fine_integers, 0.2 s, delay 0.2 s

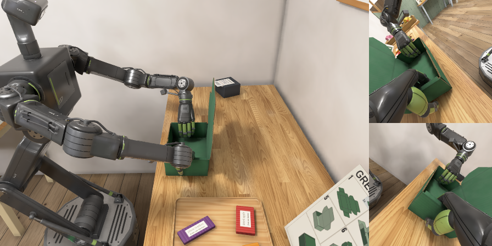R 566 -187 826, 0 12 -99, 0 99 12, 5, tips 15 39 122, 21 58 125, 4 59 124, -12 59 121, -27 60 109. L 568 65 835, 0 5 -100, 1 100 5, 36, tips 15 -22 125, 21 -72 126, 4 -73 125, -12 -73 122, -28 -75 109. Base. Camera 631 -943 1543, -5 84 -55, 100 3 -5
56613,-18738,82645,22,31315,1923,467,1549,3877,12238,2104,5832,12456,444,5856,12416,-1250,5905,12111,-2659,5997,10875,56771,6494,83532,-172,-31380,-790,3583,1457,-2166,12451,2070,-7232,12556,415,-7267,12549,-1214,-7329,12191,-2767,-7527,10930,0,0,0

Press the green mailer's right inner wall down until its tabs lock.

56535,-18753,81720,9,31345,1879,0,1465,4352,12135,2036,5423,12344,432,5676,12340,-1246,5841,12093,-2704,6155,10869,56811,6471,83517,-175,-31377,-783,3610,1471,-2143,12452,2067,-7239,12554,419,-7305,12545,-1211,-7336,12187,-2775,-7543,10930,-5,5,5
